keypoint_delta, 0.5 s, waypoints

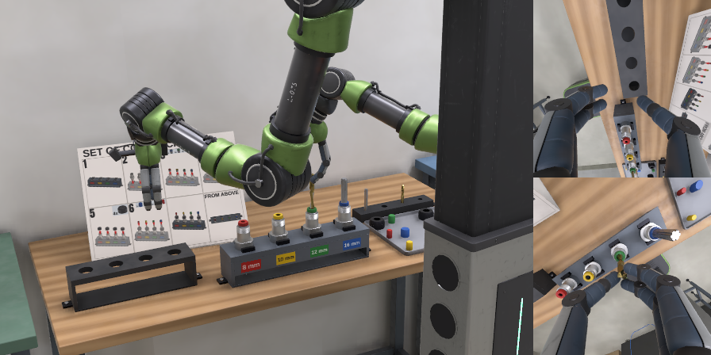R 87 637 1726, 5 100 0, 100 -5 -8, 1, tips 0 -11 146, 12 11 147, -12 5 145. L -277 633 1601, 1 100 0, -14 0 99, 41, tips 0 29 145, 12 -28 147, -12 -29 147. Base. Camera 1690, -1 35 94, 100 3 0

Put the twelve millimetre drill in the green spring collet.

R500513500505499499497500500t500505498i500490496m500501500 L500500500499500505501500496t500500500i500500500m500499500 B500500500
